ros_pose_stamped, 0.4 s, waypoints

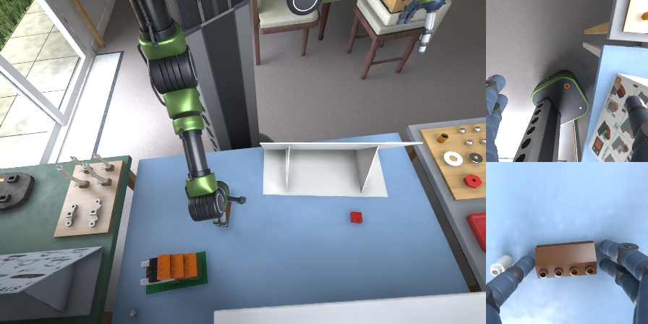R 294 -303 17, 0 0 -100, 72 -69 0, 71, tips 0 -45 145, 12 43 146, -12 44 147. L 328 441 329, 0 0 -100, 82 -58 0, 126, tips 0 75 145, 12 -74 147, -12 -74 147. Base. Camera 634 -374 863, -46 24 -86, 60 79 -10
right_pose: {position: {x: 0.2944, y: -0.3026, z: 0.0170}, orientation: {x: -0.919, y: -0.393, z: -0.002, w: 0.001}}
right_gripper: {position: 0.0712}
right_thumb: {thumb_x: 0.0000, thumb_y: -0.0447, thumb_z: 0.1453}
right_index: {index_x: 0.0115, index_y: 0.0435, index_z: 0.1465}
right_middle: {middle_x: -0.0115, middle_y: 0.0437, middle_z: 0.1468}
left_pose: {position: {x: 0.3280, y: 0.4413, z: 0.3286}, orientation: {x: 0.888, y: 0.460, z: 0.000, w: 0.001}}
left_gripper: {position: 0.1261}
left_thumb: {thumb_x: 0.0000, thumb_y: 0.0752, thumb_z: 0.1454}
left_index: {index_x: 0.0115, index_y: -0.0741, index_z: 0.1465}
left_middle: {middle_x: -0.0115, middle_y: -0.0741, middle_z: 0.1465}
base: {forward: 0.0000, left: 0.0000, turn_left: 0.000}

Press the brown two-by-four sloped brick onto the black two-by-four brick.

right_pose: {position: {x: 0.2945, y: -0.3026, z: 0.0170}, orientation: {x: -0.919, y: -0.393, z: -0.002, w: 0.001}}
right_gripper: {position: 0.0573}
right_thumb: {thumb_x: 0.0000, thumb_y: -0.0381, thumb_z: 0.1459}
right_index: {index_x: 0.0115, index_y: 0.0372, index_z: 0.1466}
right_middle: {middle_x: -0.0115, middle_y: 0.0360, middle_z: 0.1468}
left_pose: {position: {x: 0.3280, y: 0.4412, z: 0.3287}, orientation: {x: 0.888, y: 0.460, z: 0.000, w: 0.001}}
